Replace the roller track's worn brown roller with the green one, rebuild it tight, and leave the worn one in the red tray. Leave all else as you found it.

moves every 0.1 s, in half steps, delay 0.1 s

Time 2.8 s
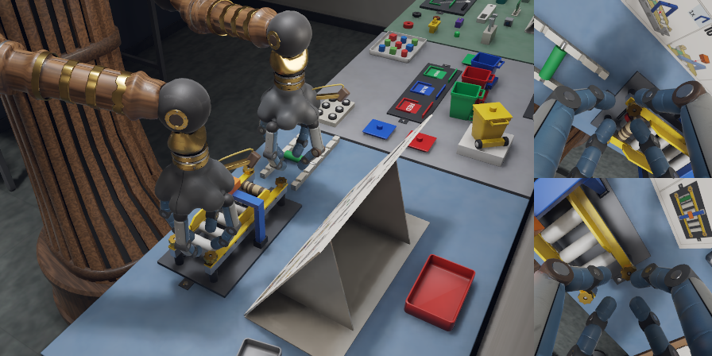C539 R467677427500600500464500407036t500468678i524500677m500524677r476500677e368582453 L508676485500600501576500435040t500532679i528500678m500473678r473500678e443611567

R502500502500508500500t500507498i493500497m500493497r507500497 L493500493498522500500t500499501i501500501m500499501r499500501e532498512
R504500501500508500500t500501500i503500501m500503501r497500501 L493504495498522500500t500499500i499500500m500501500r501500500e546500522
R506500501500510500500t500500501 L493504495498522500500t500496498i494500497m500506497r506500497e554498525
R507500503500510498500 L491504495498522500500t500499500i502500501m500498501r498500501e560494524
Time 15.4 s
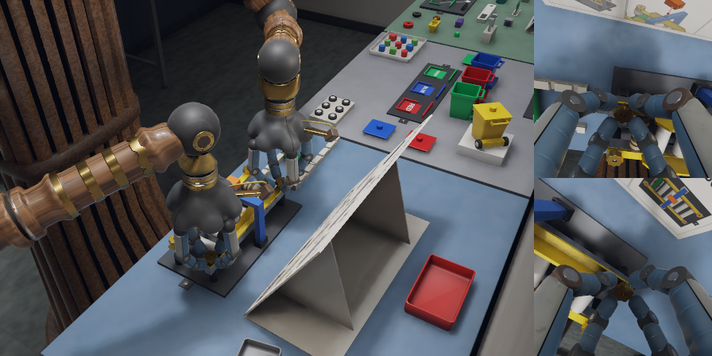C539 R470687426500600500434500425026t500477678i523500679m500523679r477500679e375629383 L504687480500600500536500407024t500522679i522500680m500478679r478500679e503636582

Rt500504500i495500500m500495500r505500500 Lt500500499i499500499m500506500r506500500
Rt500502500i499500500m500499500r505500500 Lt500497498i494500497m500504498r504500498
Rt500501499i497500498m500497498r503500498 Lt500493496i487500493m500510494r510500494
Rt500506497i490500495m500490495r509500495 Lt500490496i484500492m500513492r513500492
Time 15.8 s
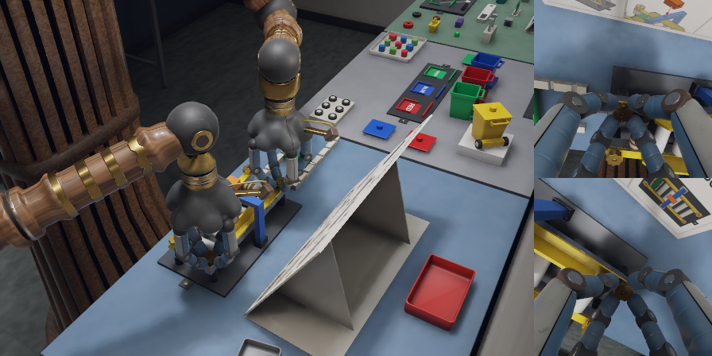C539 R470687426500600500434500425023t500479679i522500679m500522679r480500680e375629383 L504687480500600500536500407021t500521679i521500680m500480679r480500679e503636582

Rt500510494i484500491m500484491r514500491 L498500500
Rt500508496i487500494m500487494r511500494 L498500500
Ri487500493m500487493r512500493
Rt500508496i486500493m500486493r513500493 Lt500491495i484500491m500514492r514502492
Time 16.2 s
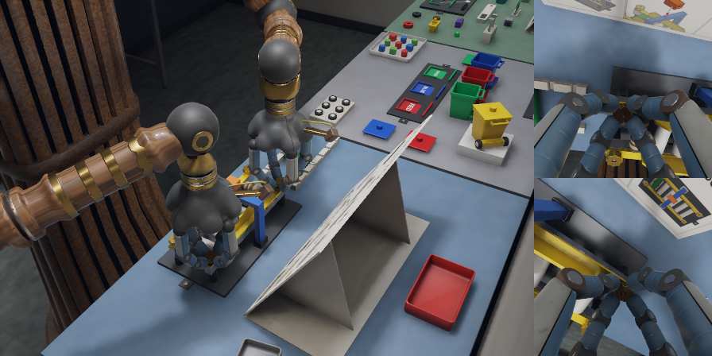C539 R470687426500600500434500425020t500481678i520500678m500520678r481500678e375629383 L504687480500600500536500407020t500520679i520500679m500481679r480499679e503636582

Rt500510494i484500491m500484491r515500491 Lt500492496i485500492m500512493r513502493
R498498500500476500500i483500490m500483490r516500491 L498500500500476500500
R498498500500430500500i483500491 L498500500500432500500t500491495i484500491m500514492r514502492e435538485
R498498500498400500500t500510495m500483491 L498500500500400500500i485499492m499513493
R498498502500392500500e548420425 L498500500502392500500t500490495i483497491m497514493r515508492e401548470
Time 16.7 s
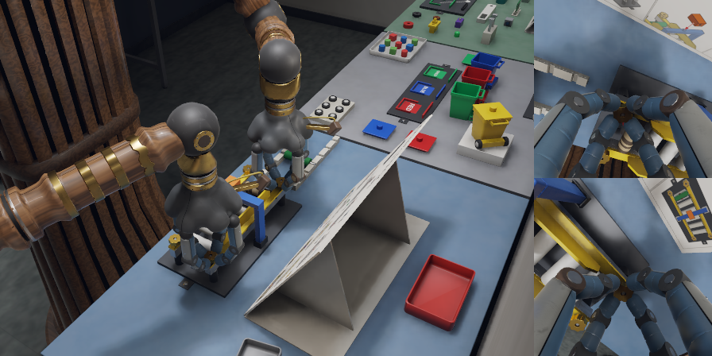C539 R470687426500600499474499404019t500481677i520500678m500520678r481500678e380620374 L504687480499600500573500432019t500520678i520502679m502481678r481493678e491642580

R500498502500392502500 L498498500502390500500t500489494i481496490m497515492r516513491e402544463
R500498500502392500500 L498498500502390498500t500488493m498516491r514515492e412536464
R498496500502394500500 L500500500502394498500m500515492r514514492
R498498502500400500500i484496491m501484491r516501491e552422456 L500500500500400500500r515514492e441520468
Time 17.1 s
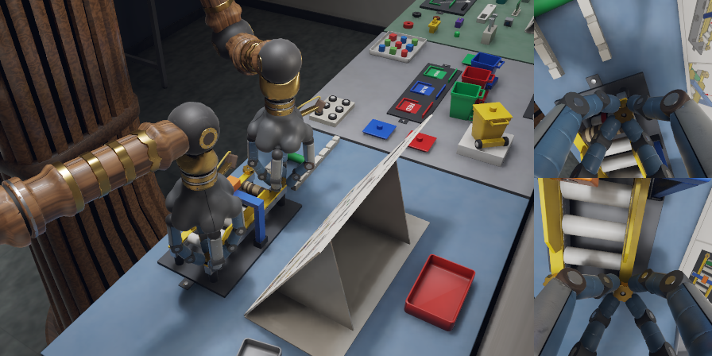C539 R470687426500600499554499416019t500480678i520506678m500519678r481499678e391601360 L504687480500600500600500508019t500521679i519500679m499482678r482494678e473650574

R498498502500406502500t500511494i484490491 L500498500500404500500e460512477
R499498504502406502500t500508496i488485494m500489494r512502494 L500498502502406500500i482497490m501514492r515515492e484504486
R499498504502406502500t500509495i489482494r511503494 L500500502502406500500e497502492
R497498505500406502500t500511494i488484493m498488493r514502492 L500500502500406500500e499502496
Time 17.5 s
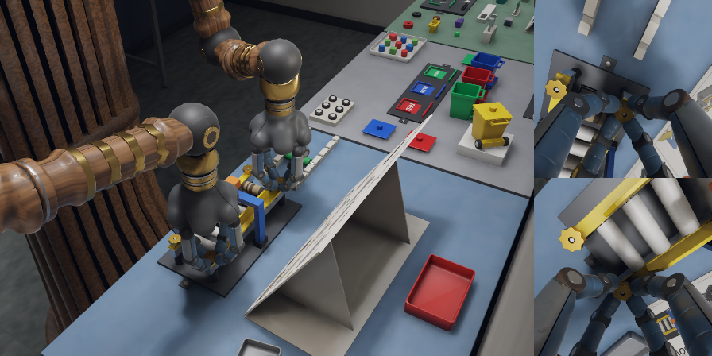C539 R470687426500600500598500482019t500480678i519507678m502518678r481500678e403585353 L504687480500600500562500578019t500521679i519500679m499482678r482496678e468651571

R497498505500406500500t500512493i485484491m498486492r515502491 L501500504500406500500e499502496
R496498503500406500500t500513493m497487493 L501500504500406500500e500500498
R496498503500406502500t500512494i485491492 L499500504500404500500e500500498
R498496502500406502500i485493492r515500492 L499500504500404500500e500500498
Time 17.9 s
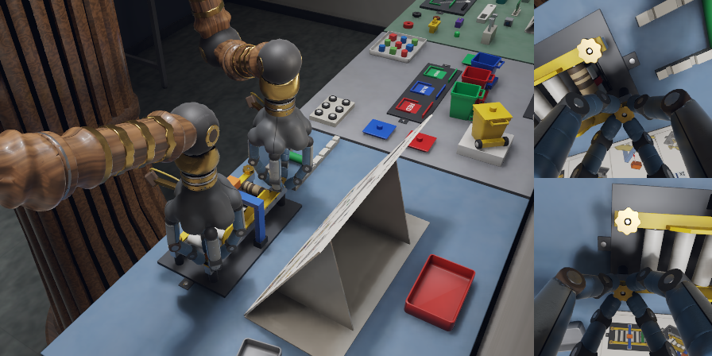C539 R470687426500600500585500552019t500480678i519499678m501519678r481501678e416569351 L504687479500600500493500600019t500521679i518500679m498482678r481496678e468651571

R498496502500406500500 L499500504500406500500i482497490m503513492e500500498
R496498503500406500500 L499500504500406500500e502500498
R496498503500406500500i484495491r515499491 L499500504500406500500e502500498
R498498502500406500500 L497500505500406500500t500486493i481490489m503514492r516514490e500500500
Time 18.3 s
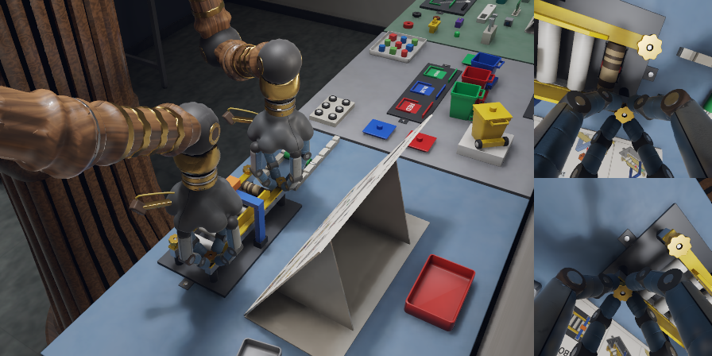C539 R470687426500600500537500593019t500480678i519499678m501519678r481501678e429555353 L504687480500600500436500577019t500521678i519507679m499482678r481495678e468651571

R498498500500408502500 L496500503498406500500i481485489e500500500
R498498500500408502500 L496500503498406500500i483481490m503516491r516515490e500502498
R498498500500406500500 L498498500500404500500e499500496
R498498500500406500500 L498498502500404500500e499500496
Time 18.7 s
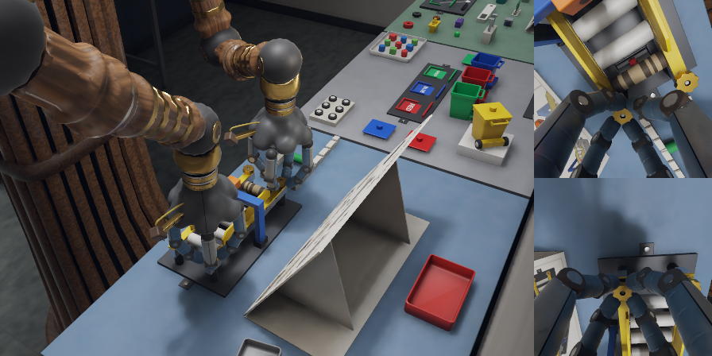C539 R470687426500600500458500591019t500480678i519499678m501518678r481501678e442541360 L504687480500600500400500505020t500519678i517506678m497480679r481495678e468651571

R498498500500406500500 L498500502500406500500i485484491m506518490e500500500
R498496500500406500500i485496492m496487493r515498492e543462534 L498500502500406500500e502500498
R500498500500406500500e518484516 L498500502500406500500t500490494i482489490m510519490e500500498
R500498500500406500500e505496505 L498500502500406500500i482495490m510518490r517504491e500502498
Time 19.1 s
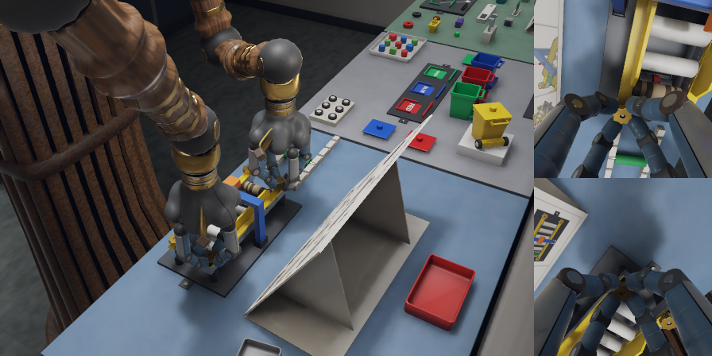C539 R469687426500600500412500548019t500480678i519499678m500519678r481500678e450534366 L504687480500600500417500445018t500518678i519496679m496481678r481504678e468651571

R498498502500406500500t500513493e502498502 L498500502500406500500e500500498
R500498502500408500500t500506497i492497496m499493497r508499496e502500502 L498500502500406500500t500495498i491498496m504509496r508501496e500500498
R500498502500408500500t500501500i500499500m501500500r500501500e500500500 L498500502500406500500t500500501i499500500m499500500r500501500e500500498
R500496502500432500500t500499500i501500500m500501500r499500500e491506493 L498498502500432500500t500501500i501500500m499499500r499500500e506500499
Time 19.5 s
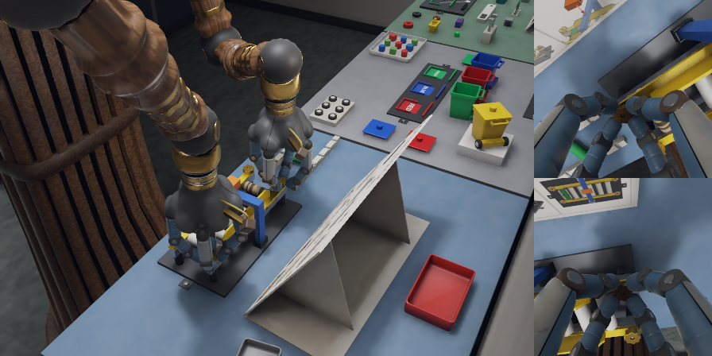C539 R470687426500600500404500472021t500479679i520500679m501520679r480500678e451533366 L504687480500600500481500402021t500520679i520498680m496480679r480503678e468651571

R498496502500510500500t500498500i502499500m500501500r499500500 L496498503500510500500t500501499i501499499m500498499r498501499
R498498502500580500500t500498499i502499499m500501499r498500499 L496498503500580498500t500502499i501499499m500498499r498501499
R498498500500606498500t500497499i502500499m500502499r497500499 L498498500500606500500t500502499i502499499m500497500r497500500
R498498500500608498500t500495500i506500500m499507499r494500500 L498498500500610500500t500507500i508502500m502494501r494498501
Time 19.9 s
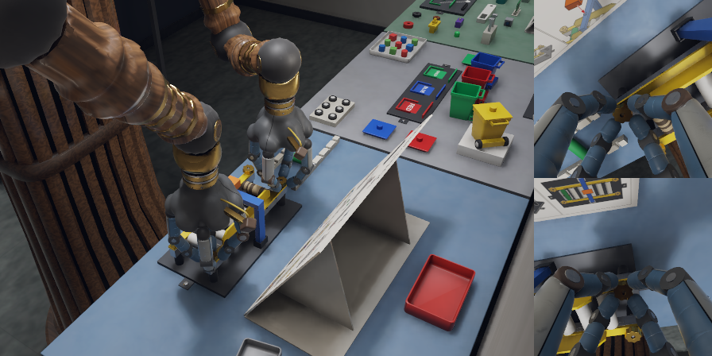C539 R470686426500600500402500517025t500477678i523499678m501522678r478500678e440543358 L504687480500600501440501420025t500522678i522496679m496478678r478504678e479648576

R498500502500608500500t500495501i505501501m499507500 L498498500498610500500i508504500m503494501r494497501
R498500502500608500500m499505501r496500501 L500498502498608502500t500504501i506503500
R498500502498608500500m500502501 L500500502500608502500i502502500m502498500r497498501
R498500502498608500500t500499500i501500500 L498500502498608502500i500501500r499499500
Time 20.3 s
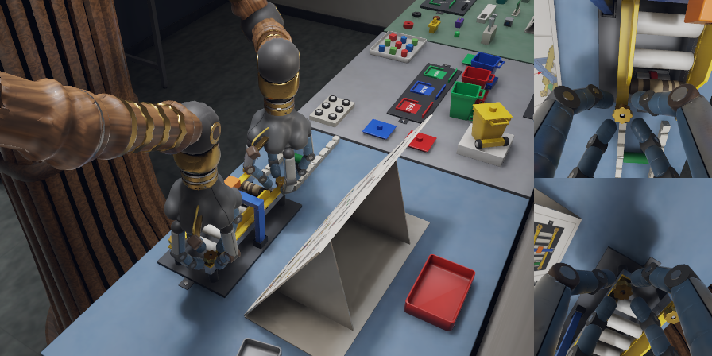C539 R470686426499600500456499590036t500472679i527500679m500528679r473500678e424559352 L504687480501600501400501503036t500528679i529500679m499472679r472501679e500638581

R500500502498608498500 L498498502498608502500i499500500
R498500502500606498500e439574499 L500498502498608502500i499500500m501500500e600424504
R498500502500606498500 L498498502500608502500
R498500500498608500500 L497500505500608502500
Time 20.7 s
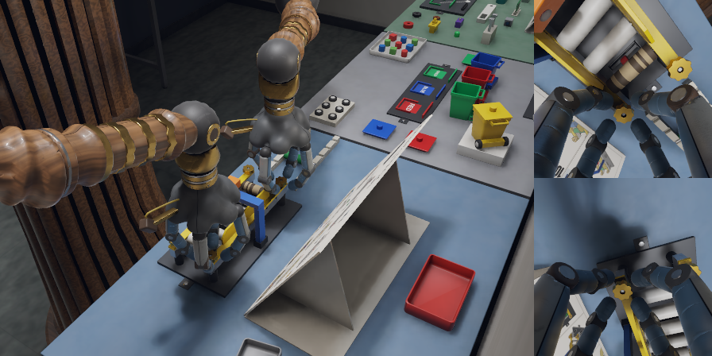C539 R470686426500600500527500596037t500472679i528500679m500528679r473500678e409576351 L504686480501600500427500569036t500528679i525497678m500472679r472501679e521622582

R498500502500608500500 L496502503498610502500i503504501
R500500502500608500500 L498500502498608502500i501501500
R498500502498608500500e450580529 L498498502500608500500
R498500500498608500500 L500498502500608500500
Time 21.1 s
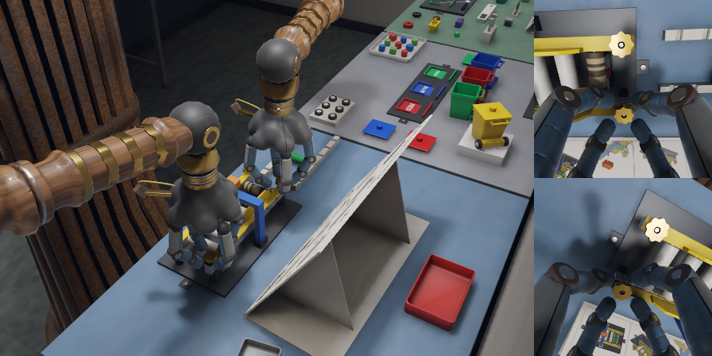C539 R470686426500600501594500534036t500472679i528500679m500528678r473500678e395595356 L504687480501600500514500599036t500528679i528500678m500472679r472501679e538604577

R498500500498608500500 L500498502500608502500e559414461
R498500502498608500500 L498498502500608502500
R498500502498606498500 L498498502500608502500
R498500502498606498500 L494500503500608502500m504497501
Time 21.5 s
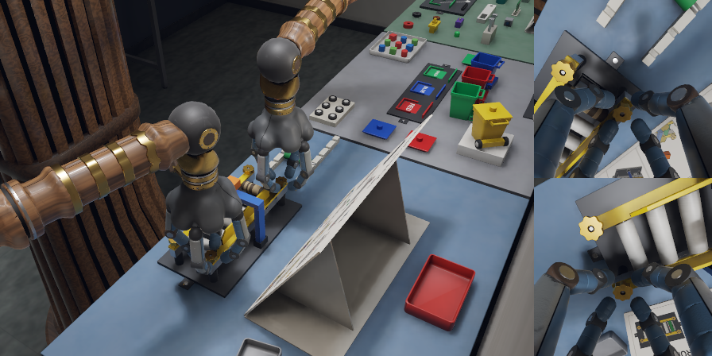C539 R470686426500600501593500463036t500472679i528500679m500528678r473500678e383613368 L504686480500600500576500565035t500528679i528500678m499474678r472501679e550585568

R498498502498608500500e464576572 L498500500500608500500e535418445
R498500502498608500500i502501501 L500498502500608500500
R500502502498608500500 L500498502500606500500
R498500502498608500500t500504500i497500500m500497500r503500500 L498498502500606502500t500496500i497500500m500504500r503499500
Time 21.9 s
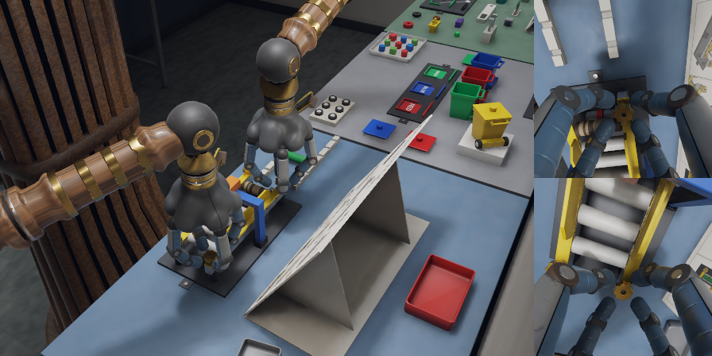C539 R470686426500600501524501403036t500472679i528500679m500528678r473500678e375630386 L504687480501600500597499477037t500528679i528500678m500472679r472501679e556568556

R498498502498606500500t500505500i495500500m500496500r504500500 L498498500500608502500t500495500i496500500m500505500r504499500
R498500502498592500500t500505500i495500500m500496500e493548578 L500498500500594500500t500495500i496500500r504500500
R498502502498552500500t500505500i495500500m500495500r504500500e502520530 L498500502500552500500t500495500i496500500m500505500r504499500
Rt500505500i495500500m500496500r504500500e505498495 L498502502t500495500i496500500m500505500r504499501
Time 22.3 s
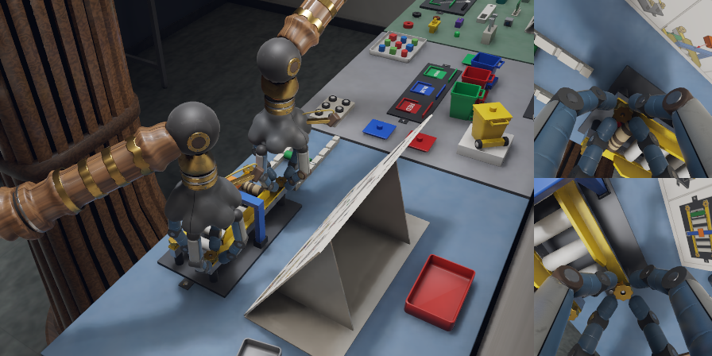C539 R470686426500600501471501404026t500478679i523500679m500524679r477500678e371640401 L504687480500600500571500430026t500522679i524500679m500476679r477500679e558556545

Rt500505500i495500500m500495500r504500500 Lt500495500i496500500m500505500r504500500
Rt500499500i499500500m500495500r504500500 Lt500501500i495500500m500506500r505500500
Rt500502499i496500498m500497499r502500499 L498500502500500500500i495500500m500501499r505500500
Rt500507496i490500494m500491494r509500495 Lt500494497i495500497m500506496r505500497
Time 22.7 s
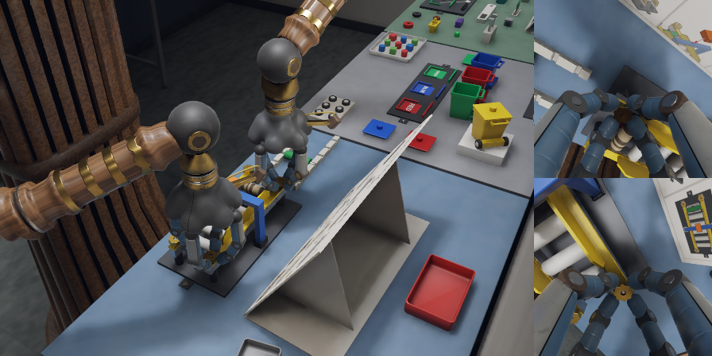C539 R470686426500600500471500404023t500479679i522500680m500521680r479500679e372639400 L504686480500600500571500429022t500522680i521501680m500480680r480500680e558556545

Rt500512494i483500491m500485491r514500492 Lt500489495i489499493m500512493r512500493
Rt500510495i486500493m500488493r511500494 Lt500485493i482499489m500519490r518500489
hold
R498498500i488500494 Li484500491
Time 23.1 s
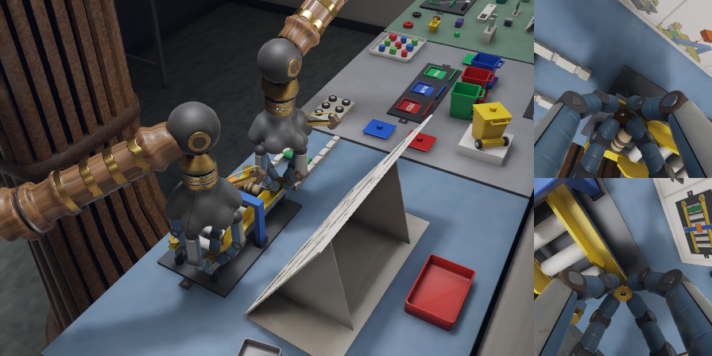C539 R470687426500600500471500404020t500481679i520500679m500520678r480501678e372639400 L504687480500600500571500429018t500519679i520500678m500481679r481500678e558556545

Rt500508496
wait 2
R498498500500454500500 L498500502500454500500e499524522
R498498500500408500500 L498500502500406500500
R498498500500392500500t500509495i487500493m500488494r511499494e528432399 L498500502500392500500
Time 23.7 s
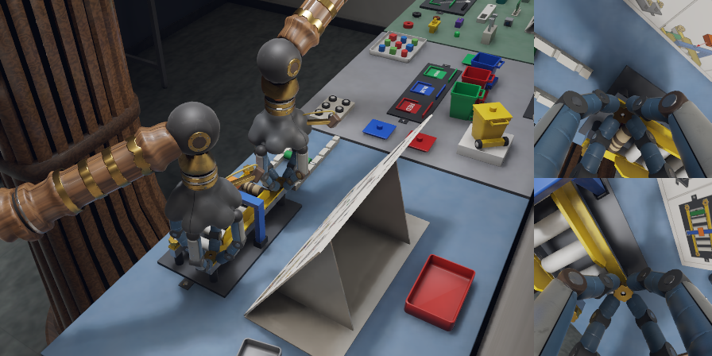C539 R470687426500600500495500400020t500480679i520500679m500520678r480500678e374634391 L504687480500600500586500449018t500519679i520500678m500481679r481500678e557562550

R498498500500390500500t500510494i485500492m500486493r513499493 L498500502500392500500
R498498500500390500500t500512494i483500491m500485492r515499492 L496500503500390500500
R498498500502392500500m500484491 L496500503500390500500
R498498500502392500500t500512494e546414425 L496500503500392500500
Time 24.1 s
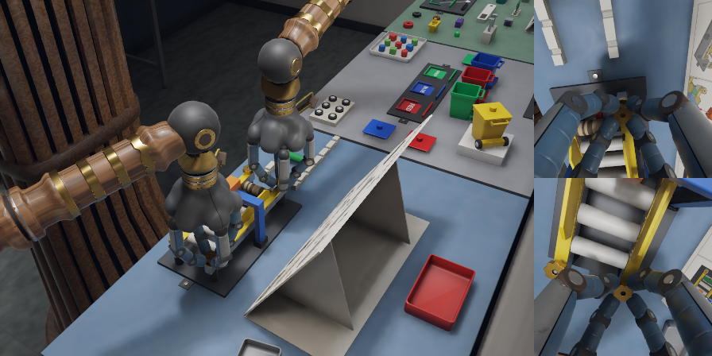C539 R470687426500600499577500436020t500481679i520500679m500520678r480500678e381618371 L504687480500600500592500539018t500519679i520500678m500481679r481500678e553579564

R498498500502390500500 L496500503500392500500
R498498500500390500500 L496500503500390500500i485500492m500518490r516499491
R498498500500390500500 L496500501500390500500
R498498500500390502500 L496500501502392500500e446580532
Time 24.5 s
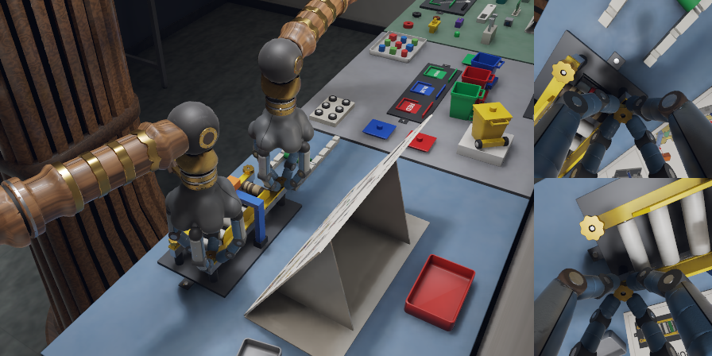C539 R470687426500600499599500515019t500481679i520500679m501520678r481501678e393599358 L504687480500600500532500595018t500519679i520500678m500481679r481500678e543598575

R498498502502390502500 L496500501502392500500
R498498502502392500500 L496500501500390498500
R498498502502392500500 L496498501500390498500
R498498502500392500500e568416484 L496500501500392500500
